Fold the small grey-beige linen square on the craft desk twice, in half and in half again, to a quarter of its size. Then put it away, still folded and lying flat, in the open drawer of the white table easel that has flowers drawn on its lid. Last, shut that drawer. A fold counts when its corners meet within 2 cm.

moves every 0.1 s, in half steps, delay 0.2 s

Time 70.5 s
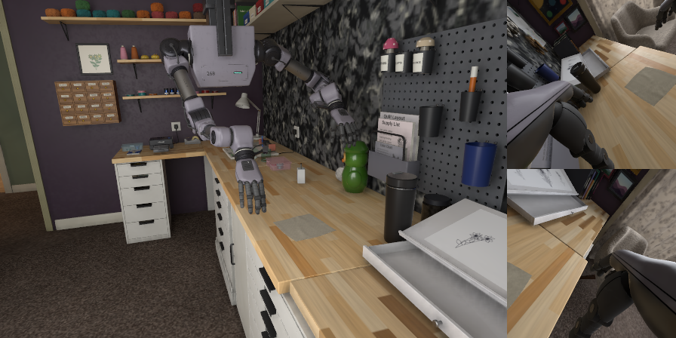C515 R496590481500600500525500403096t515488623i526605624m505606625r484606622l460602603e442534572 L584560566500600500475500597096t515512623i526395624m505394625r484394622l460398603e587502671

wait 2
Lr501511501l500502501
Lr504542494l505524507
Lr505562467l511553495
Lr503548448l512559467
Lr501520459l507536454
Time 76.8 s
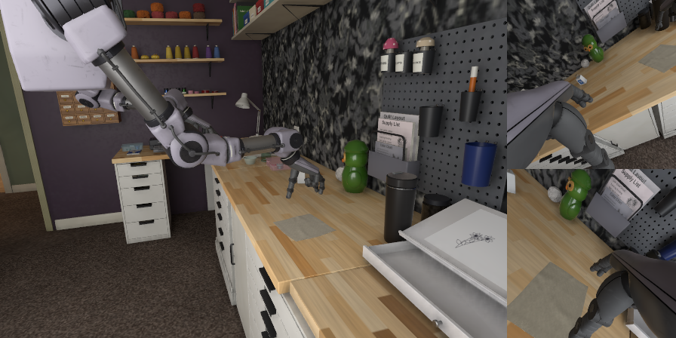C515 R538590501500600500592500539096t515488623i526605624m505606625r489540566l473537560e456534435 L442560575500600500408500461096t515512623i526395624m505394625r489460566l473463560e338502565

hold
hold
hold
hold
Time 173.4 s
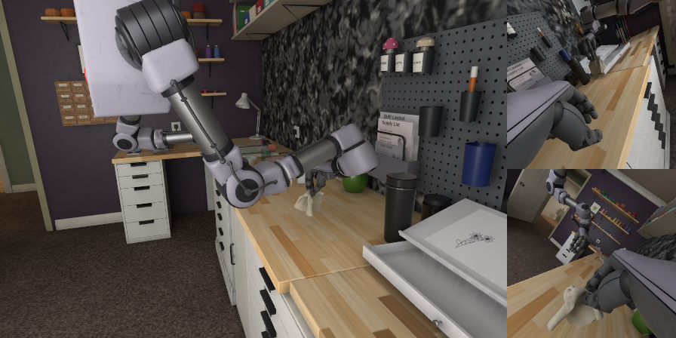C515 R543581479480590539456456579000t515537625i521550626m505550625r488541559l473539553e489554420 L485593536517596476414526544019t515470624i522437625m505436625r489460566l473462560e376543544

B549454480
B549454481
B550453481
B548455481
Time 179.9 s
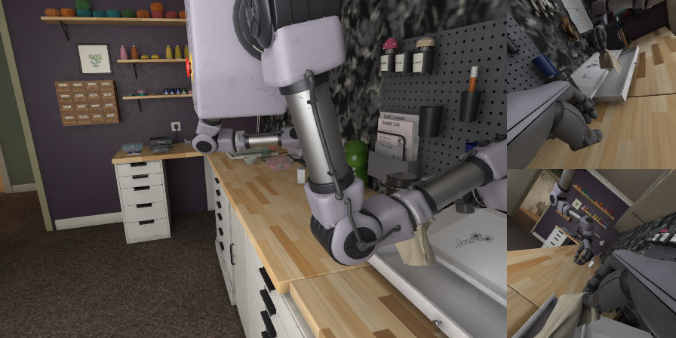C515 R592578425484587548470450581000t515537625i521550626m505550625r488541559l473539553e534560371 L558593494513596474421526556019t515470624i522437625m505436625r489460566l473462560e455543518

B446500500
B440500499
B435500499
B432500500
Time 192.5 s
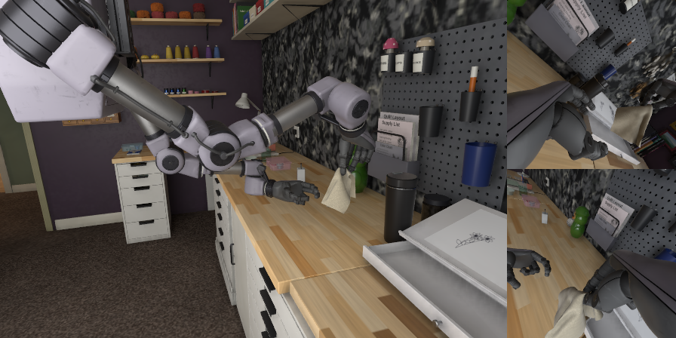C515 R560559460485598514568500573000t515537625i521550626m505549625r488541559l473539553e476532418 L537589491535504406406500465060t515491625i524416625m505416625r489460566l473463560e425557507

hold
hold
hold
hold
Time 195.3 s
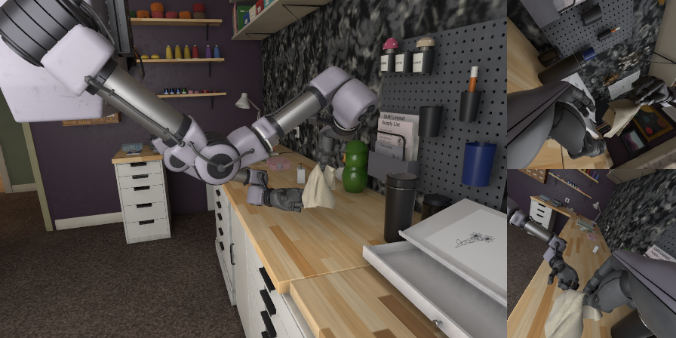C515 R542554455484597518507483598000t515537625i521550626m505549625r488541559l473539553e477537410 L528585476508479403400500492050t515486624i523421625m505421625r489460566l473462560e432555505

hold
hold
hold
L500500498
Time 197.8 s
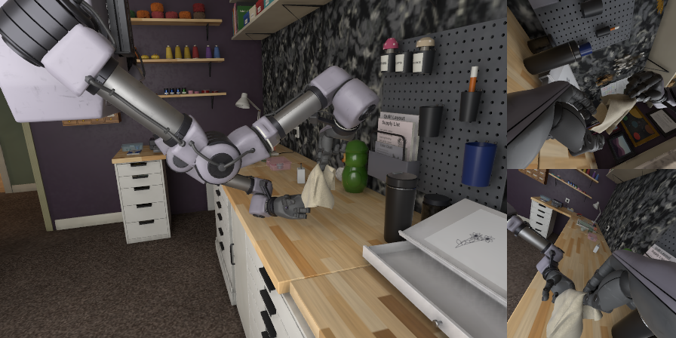C515 R542554455484597518507483598000t515537625i521550626m505549625r488541559l473539553e477537410 L530583462507466406400500493039t515480624i523426626m505426625r489460566l473462560e437554497

L502496488
hold
hold
hold
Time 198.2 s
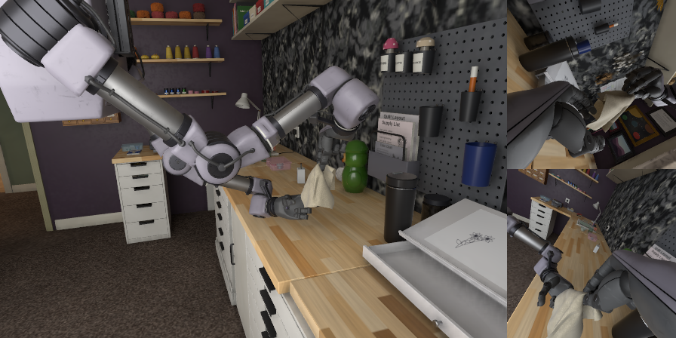C515 R542554455484597518507483598000t515537625i521550626m505549625r488541559l473539553e477537410 L530582458507466406400500493040t515481624i523426626m505426625r489460566l473462560e435555494

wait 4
Lt500497500i500505500m500504500
Lt500495500i499506500m500505500
Li499507500m500505500
Lt500496500i499507500m500505500
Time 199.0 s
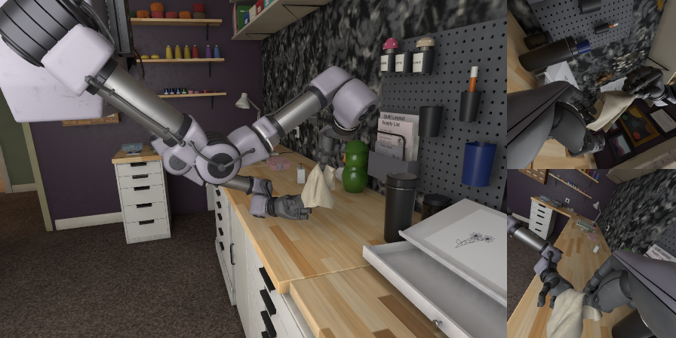C515 R542554455484597518507483598000t515537625i521550626m505549625r488541559l473539553e477537410 L530582458507466406400500493036t515479624i523428626m505428626r489460566l473462560e435555494

Lt500497501i499507500m500505500
Lt500496500i499507499m500506499
Lt500495500i499507500m500506500
Lt500494500i499506500m500505500
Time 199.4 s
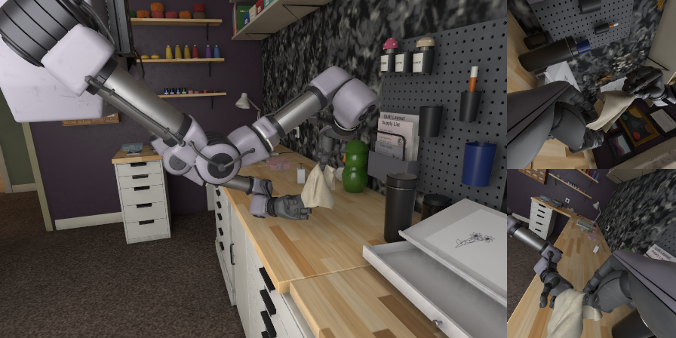C515 R542554455484597518507483598000t515537625i521550626m505549625r488541559l473539553e477537410 L530582458507466406400500493023t515474625i522437626m505434625r489460566l473462560e435555494

Li499506500m500505500
Lt500495500i499507500m500505500
Lt500494500m500505500
Lt500494500m500505500
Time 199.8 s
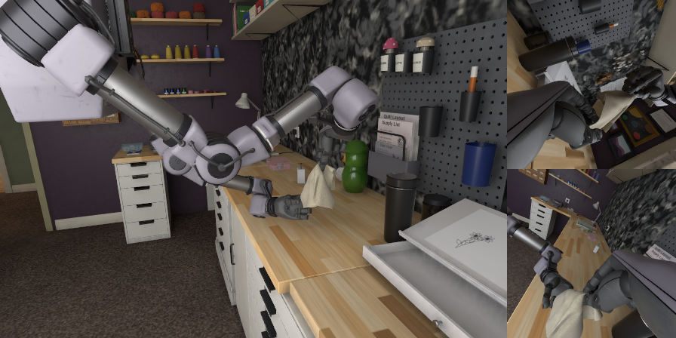C515 R542554455484597518507483598000t515537625i521550626m505549625r488541559l473539553e477537410 L530582458507466406400500493010t515468625i521445626m505441625r489460566l473462560e435555494

Lt500494500m500505500
Lt500494500i500503499m500505500
Lt500493500i500504499m500505500
Li500503499
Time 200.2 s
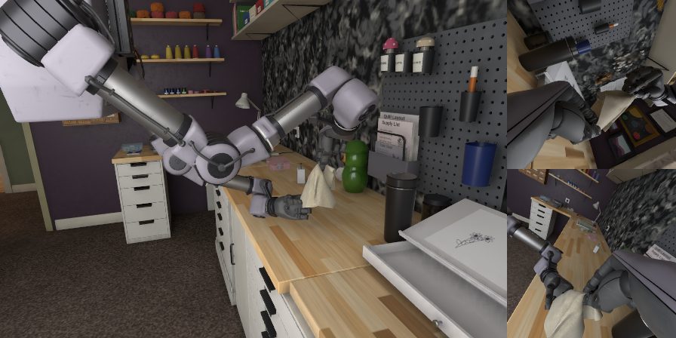C515 R542554455484597518507483598000t515537625i521550626m505549625r488541559l473539553e477537410 L530582458507466406400500493000t515462625i521449626m505448626r489460566l473462560e435555494

Lt501491497i500506498m500502498r500500499l500500499
Lt501489496i499507497m500504497r500500497l500500497
Lm500504498
Lt501489497r500500497l500500497
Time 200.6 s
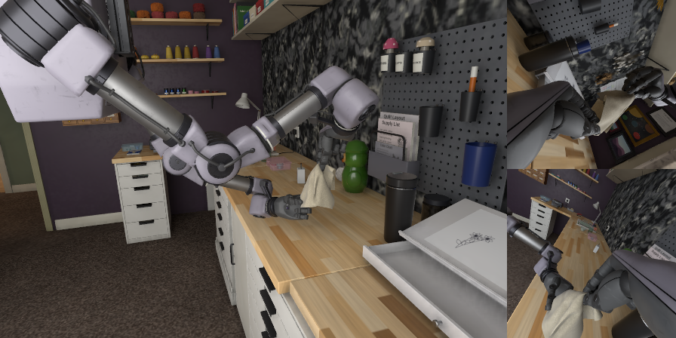C515 R542554455484597518507483598000t515537625i521550626m505549625r488541559l473539553e477537410 L530582458507466406400500493000t515461626i521449626m505450625r489460565l473462559e435555494

Lr500500497
Ll500500498
Lr500499498l500499498
hold
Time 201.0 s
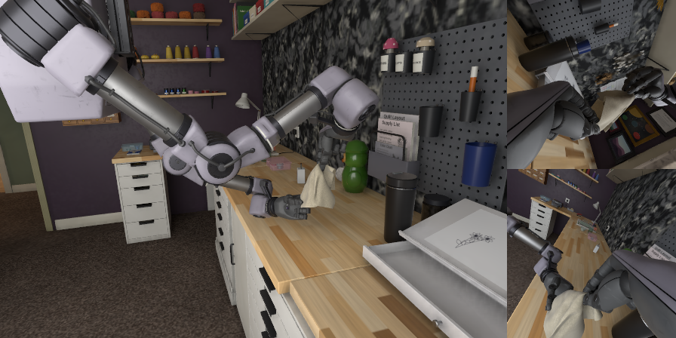C515 R542554455484597518507483598000t515537625i521550626m505549625r488541559l473539553e477537410 L530582458507466406400500493000t514460626i521449626m505450626r489460561l473462556e435555494

Lr500499499
hold
hold
hold
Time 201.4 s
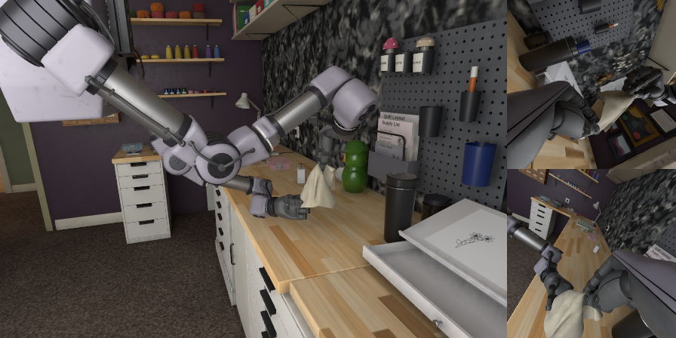C515 R542554455484597518507483598000t515537625i521550626m505549625r488541559l473539553e477537410 L530582458507466406400500493000t514460626i521449626m505450626r488459559l473461554e435555494

R500502500 L501496506506500501500
R500506500 L504492515512502502500
R500510500 L505488525520502501500
R500512500 L508482533528502502500
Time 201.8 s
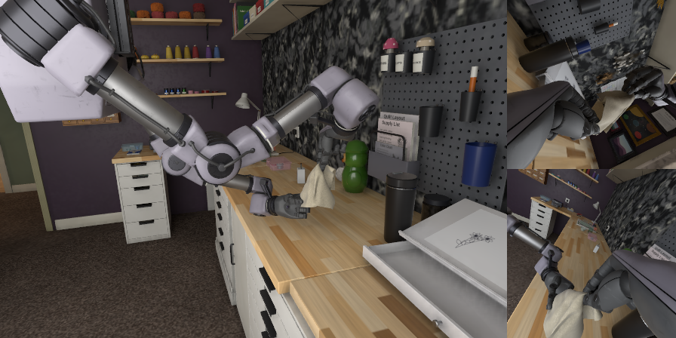C515 R542554455484597518507483598000t515537625i521550626m505549625r488541559l473539553e477537410 L530581459507469405400500493000t514460626i521449626m505450626r488459559l473461554e435556494

R500514500 L507478539534502502500
R500514502 L507478541538502501500
R500514502 L507476537538502501500
R500516500 L510474534538502501500
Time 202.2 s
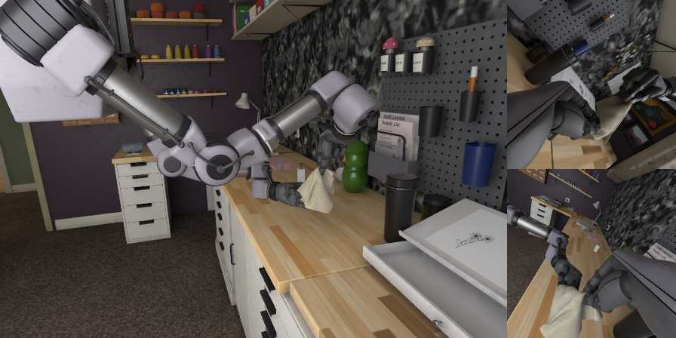C515 R542557455483597518507483598000t515537625i521550626m505549625r488541559l473539553e476537410 L531578466505490401400500495000t514460626i521449626m505451626r488459559l473461554e430557497

R500518500 L511474528536504501500
R500518500 L513472522536504501500
R502518500 L514470518536502501500
R500520498 L512470516536502501500
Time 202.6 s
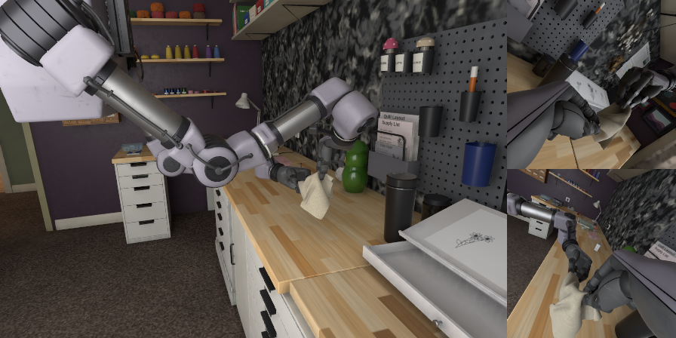C515 R542561456483597518507483598000t515537625i521550626m505549625r488541559l473539553e476538409 L533574473503518402400500497000t514460626i521449626m505451625r488459559l473461554e429558499

R498520498 L512470514536502501500
R500520500 L514468516538502501500
R502518500 L512470514536502501500
R500516500 L512472514534502500500
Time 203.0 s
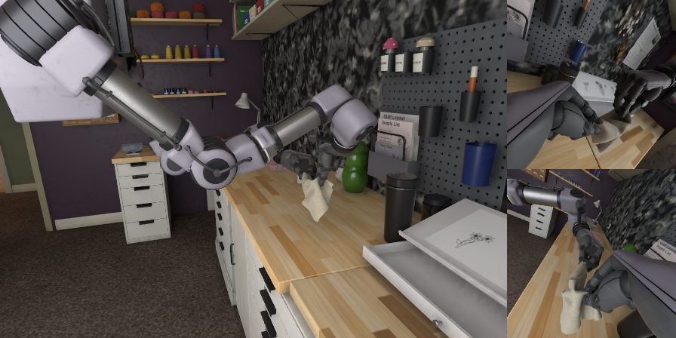C515 R542565455483597518507483598000t515537625i521550626m505549625r488541559l473539553e475539409 L536569477502544410400500498000t514460626i521449626m505451625r488459559l473461554e432556497

R498512500 L507480509524502501500
R500508500 L505486505516502500500
R500504502 L502494502
hold
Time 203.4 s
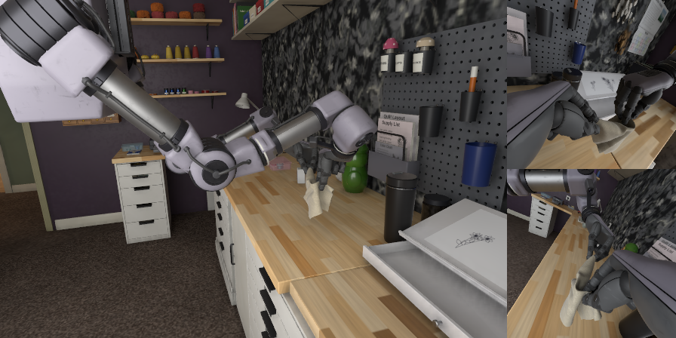C515 R542568455483597518507483598000t515537625i521550626m505549625r488541559l473539553e474540408 L538564480500562422400500500000t514460626i521449626m505451625r488459559l473461554e438554494

R500500500
hold
hold
hold
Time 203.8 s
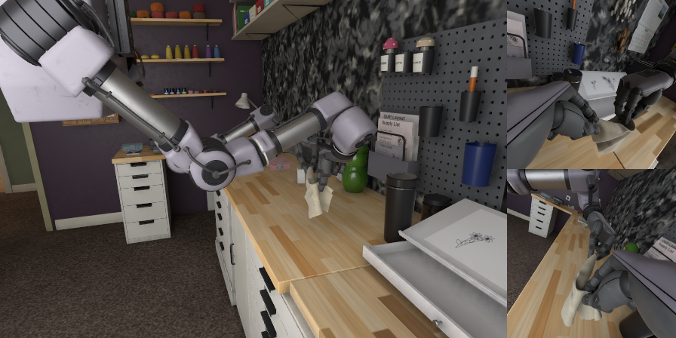C515 R542568455483597518507483598000t515537625i521550626m505549625r488541559l473539553e474540409 L538564480500564423400500500000t514460626i521449626m505451625r488459559l473461554e439554493

hold
Rt501507498i500496499m500499500
Rt500498499i501506501m500509501r500499503l500500502
Rt500487500i502517502m500520501r500499505l500499505
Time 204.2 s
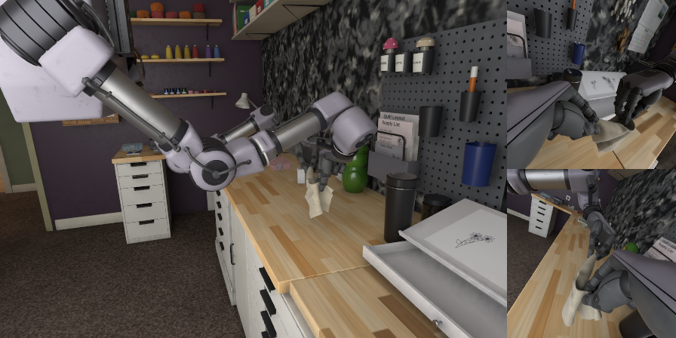C515 R542568455484597518507483598000t515537625i521550626m505549625r488541559l473539553e474540408 L538564480500564423400500500000t514460626i521449626m505451625r488459559l473461554e439554493

Rt500482500i502523500m500520500r500499506l500499506
Rt500485500m500515500
Rr500500502
Ri500503499
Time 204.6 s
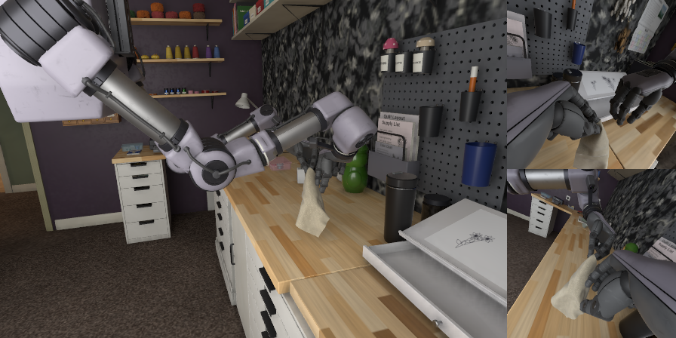C515 R542568455484597518507483598030t515524625i522569627m505569625r489540565l473538559e474540408 L538564480500564423400500500000t514460626i521449626m505451625r488459559l473461554e439554493

hold
hold
hold
hold
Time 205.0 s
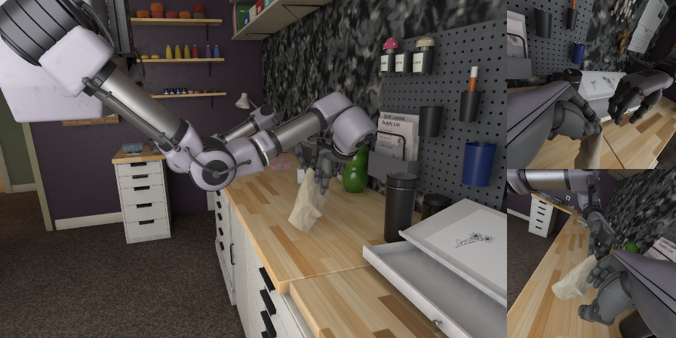C515 R542568455484597518507483598040t515519625i523574625m505574626r489540566l473538560e474540408 L538564480500564423400500500000t514460626i521449626m505451625r488459559l473461554e439554493

hold
hold
hold
hold
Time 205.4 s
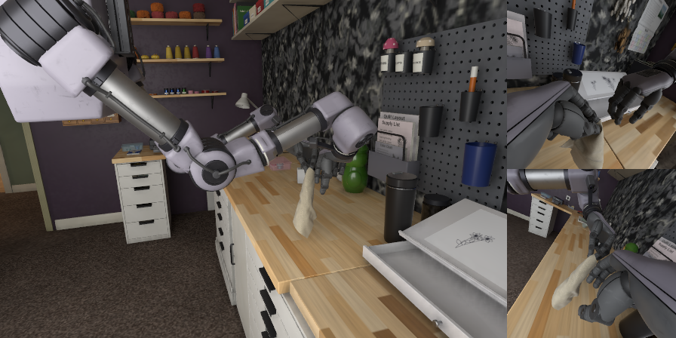C515 R542568455484597518507483598040t515519625i523574625m505574626r489540566l473538560e474540408 L538564480500564423400500500000t514460626i521449626m505451625r488459559l473461554e439554493

hold
hold
hold
hold
